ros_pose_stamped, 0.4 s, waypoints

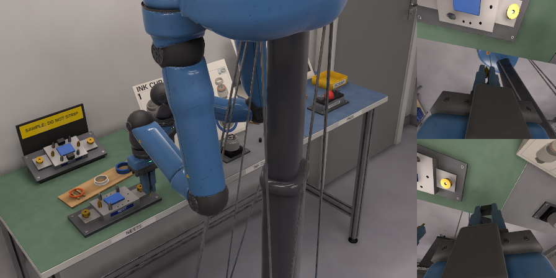R 297 -98 117, 0 0 -100, -1 -100 0, 25. L 273 93 118, 1 0 -100, -50 -87 0, 10. Base. Camera -367 1132 968, 34 -80 -50, -93 -36 -5
right_pose: {position: {x: 0.2974, y: -0.0976, z: 0.1173}, orientation: {x: -1.000, y: 0.003, z: 0.001, w: 0.002}}
right_gripper: {position: 0.0247}
left_pose: {position: {x: 0.2734, y: 0.0935, z: 0.1175}, orientation: {x: -0.966, y: 0.258, z: -0.003, w: 0.001}}
left_gripper: {position: 0.0102}
base: {forward: 0.0000, left: 0.0000, turn_left: 0.000}

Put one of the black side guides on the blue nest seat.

right_pose: {position: {x: 0.2995, y: -0.0963, z: 0.1169}, orientation: {x: -1.000, y: 0.003, z: 0.002, w: 0.001}}
right_gripper: {position: 0.0002}
left_pose: {position: {x: 0.3688, y: 0.0562, z: 0.1011}, orientation: {x: -0.966, y: 0.258, z: -0.002, w: 0.001}}
left_gripper: {position: 0.0002}
base: {forward: 0.0003, left: 0.0002, turn_left: 0.000}
